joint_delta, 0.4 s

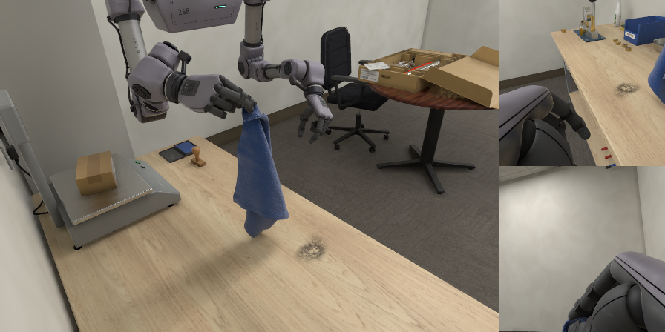R joints 10 2 121 44 -61 15, 557 -122 404, 30 77 -56, 89 -3 45, 2, tips 14 38 125, 21 53 126, 5 57 124, -12 43 56, -28 40 51. L joints -22 1 125 21 -65 17, 361 190 163, 1 -50 -87, -99 -13 6, 24, tips 15 -19 124, 23 -74 126, 5 -43 75, -11 -40 66, -27 -38 60. Torso joints 718. Base. Camera 1147 -431 649, -77 39 -51, 49 87 -7

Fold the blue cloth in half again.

R551509511500475545498t502515495i499489496m500498499
